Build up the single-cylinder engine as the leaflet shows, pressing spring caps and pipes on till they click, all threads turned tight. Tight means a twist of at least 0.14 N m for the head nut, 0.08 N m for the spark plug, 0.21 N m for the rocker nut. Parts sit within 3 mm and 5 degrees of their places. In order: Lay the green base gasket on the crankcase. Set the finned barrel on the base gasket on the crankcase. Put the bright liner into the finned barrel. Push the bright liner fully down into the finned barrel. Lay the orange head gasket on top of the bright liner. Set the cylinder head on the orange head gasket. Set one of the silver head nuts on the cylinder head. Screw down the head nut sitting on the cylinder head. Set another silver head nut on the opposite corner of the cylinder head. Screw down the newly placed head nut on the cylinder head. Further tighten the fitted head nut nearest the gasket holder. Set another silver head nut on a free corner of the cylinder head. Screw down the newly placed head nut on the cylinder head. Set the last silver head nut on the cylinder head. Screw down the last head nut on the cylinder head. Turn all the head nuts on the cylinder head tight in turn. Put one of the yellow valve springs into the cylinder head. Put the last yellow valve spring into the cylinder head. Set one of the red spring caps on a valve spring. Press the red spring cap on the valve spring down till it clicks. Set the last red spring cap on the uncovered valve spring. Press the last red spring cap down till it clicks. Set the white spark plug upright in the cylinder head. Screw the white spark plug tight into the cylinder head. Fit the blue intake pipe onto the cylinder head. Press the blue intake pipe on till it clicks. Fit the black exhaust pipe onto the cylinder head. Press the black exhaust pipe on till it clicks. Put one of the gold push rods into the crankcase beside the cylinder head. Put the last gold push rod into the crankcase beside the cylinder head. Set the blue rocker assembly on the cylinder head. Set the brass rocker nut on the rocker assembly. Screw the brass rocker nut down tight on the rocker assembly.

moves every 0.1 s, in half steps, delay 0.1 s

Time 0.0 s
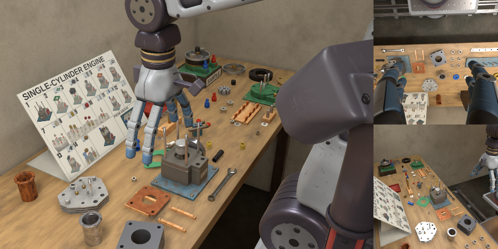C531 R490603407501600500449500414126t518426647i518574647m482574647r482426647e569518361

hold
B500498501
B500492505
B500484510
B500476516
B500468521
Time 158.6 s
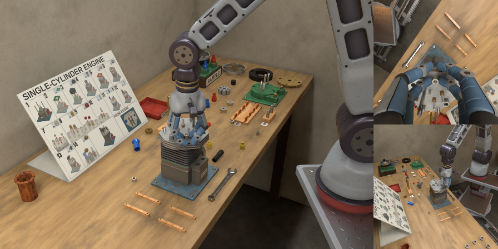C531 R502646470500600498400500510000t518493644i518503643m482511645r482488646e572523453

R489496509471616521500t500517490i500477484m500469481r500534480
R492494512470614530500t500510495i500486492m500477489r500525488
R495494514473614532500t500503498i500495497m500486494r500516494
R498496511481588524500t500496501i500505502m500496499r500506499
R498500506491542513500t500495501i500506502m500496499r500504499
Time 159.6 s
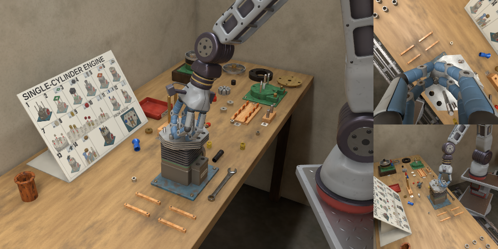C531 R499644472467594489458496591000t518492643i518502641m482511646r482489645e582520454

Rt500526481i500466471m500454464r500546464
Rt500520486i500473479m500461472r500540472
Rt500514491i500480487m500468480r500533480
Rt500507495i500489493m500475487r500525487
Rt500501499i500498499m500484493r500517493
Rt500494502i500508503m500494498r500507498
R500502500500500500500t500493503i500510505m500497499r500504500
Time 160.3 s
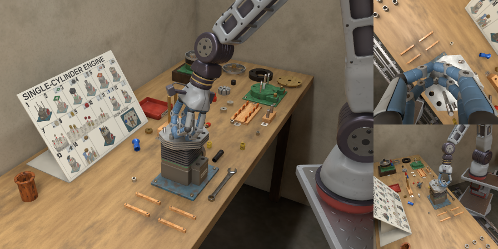C531 R499644472467594489458496591000t518489643i518505642m482512646r482488646e582520454

Rt500492502i500512504m500499499r500502499
Rt500492502i500512503m500503500r500497500
Rt500493501i500512502m500506500r500494500
Rt500495501m500506500r500493501
Rt500498501r500493502
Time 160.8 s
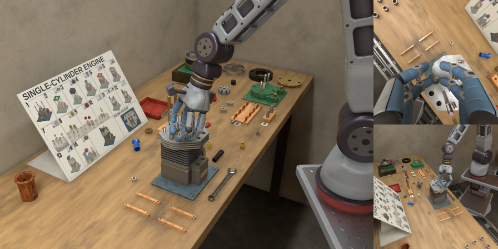C531 R499644472467594489458496591024t518478646i518518646m482518646r482484645e582520454

Rt500500501r500493502
Rt500501501
Rt500502500r500493501
Ri500502502r500493502
hold
R498502499t500499500i500503501m500502500r500492502
R498488499
R498468499t500499500
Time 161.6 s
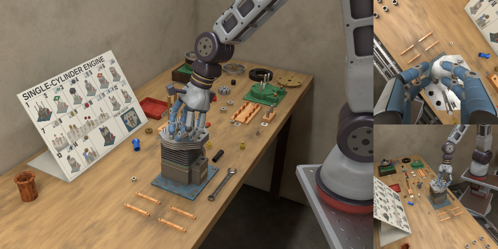C531 R498644472467594489458496591025t518479646i518521647m482520646r482479647e583519454

R497448501501494498500i500500499r500499500
R489440502502486497500r500504499
R470460508505460493500
R448490515505434489500i500499500r500504499
R435514521507420486500
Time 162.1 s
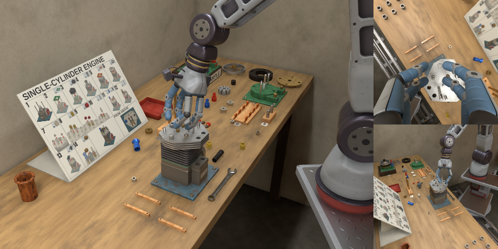C531 R494633473473595486441495580027t518479646i518522646m482521646r482477647e581520455

R433520519511414488500
R433524519514412490500
R431526518515412493500
R433530517515412496500
R434538518517412497500
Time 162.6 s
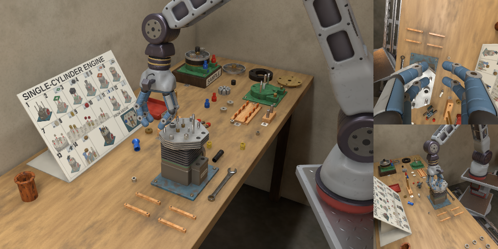C531 R478638478496599484401498515026t518479646i518521646m482521646r482479646e556531461

R435554516517414500500
R438572516517418504500
R447594514514428505500
R458608512511442505500
R473616508507460505500
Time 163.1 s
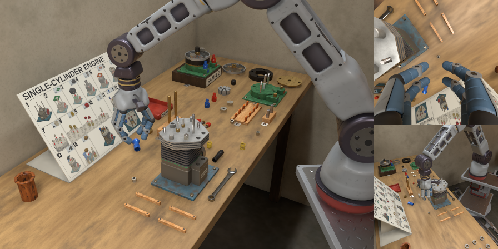C531 R461660483502600498418500442026t518479646i518521646m482521646r482479646e536546463

R485610504505478503500
R494590501503490502500
R498562499
R500530500
R499512502
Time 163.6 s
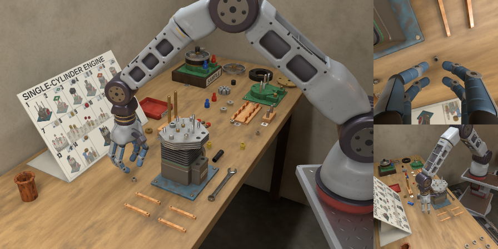C531 R459680484501600500425501433026t518479646i518521646m482521646r482479646e528555465

hold
hold
hold
R501516498
R501534496498502499500
R501542496
